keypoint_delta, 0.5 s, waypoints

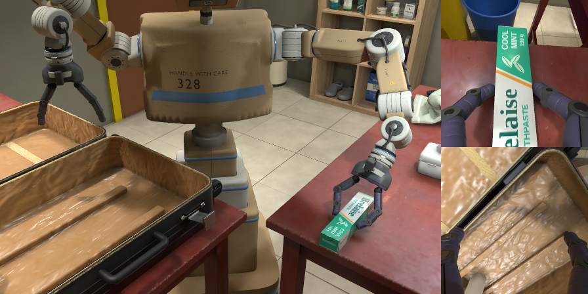R -377 452 959, 0 100 0, 100 0 9, 126, tips 0 -74 146, 0 74 147. L 300 656 816, -52 73 -45, -76 -16 63, 46, tips 0 31 146, 0 -32 146. Camera 689, -1 49 87, 100 1 0

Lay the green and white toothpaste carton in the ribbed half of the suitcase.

R500500500500500500500500500i500500500 L500492500516504487483498513t500484496i500524494
